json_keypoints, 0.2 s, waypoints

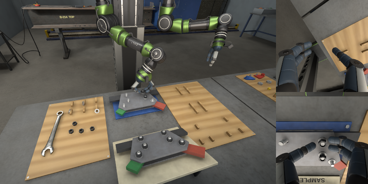R 404 -30 43, 0 0 -100, -9 100 0, 29, tips 0 -23 129, 12 23 131, -12 22 131. L 349 452 164, -1 0 -100, 83 -56 0, 55, tips 0 37 146, 12 -35 146, -12 -36 146. Base. Camera 969 -243 537, -74 24 -63, 28 96 4
{"right": {"points": [404.0, -29.0, 162.7, 406.6, -53.8, 42.8, 402.1, -5.3, 42.6], "thumb": [0.0, -23.2, 129.0], "index": [11.5, 23.0, 130.8], "middle": [-11.5, 22.4, 130.6]}, "left": {"points": [349.5, 452.7, 283.7, 379.8, 431.3, 163.5, 317.8, 473.6, 163.9], "thumb": [0.0, 36.6, 145.7], "index": [11.5, -35.0, 146.2], "middle": [-11.5, -36.2, 146.4]}, "base": [0.0, 0.0, 0.000]}

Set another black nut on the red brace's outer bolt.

{"right": {"points": [407.2, -39.9, 186.1, 409.2, -64.8, 66.3, 405.6, -16.3, 66.0], "thumb": [0.0, -23.3, 129.0], "index": [11.5, 23.5, 130.8], "middle": [-11.5, 22.6, 130.9]}, "left": {"points": [349.5, 452.3, 283.7, 380.0, 431.0, 163.6, 317.7, 473.6, 163.9], "index": [11.5, -35.3, 146.2], "middle": [-11.5, -36.3, 146.4]}, "base": [0.1, 0.1, 0.000]}
